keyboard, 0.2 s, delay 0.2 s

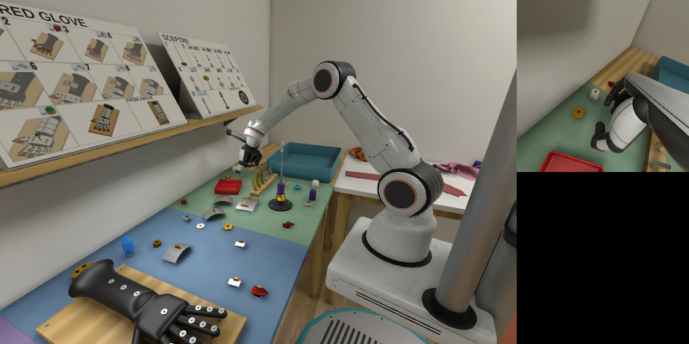R -97 462 1169, -36 93 4, 19 3 98, 27, tips 23 33 154, 23 101 156, 9 62 105, -14 57 94, -30 55 85. Base. Camera 1281, 0 37 93, 100 0 0

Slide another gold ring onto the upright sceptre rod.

> a19 f4 i2 e12 j2
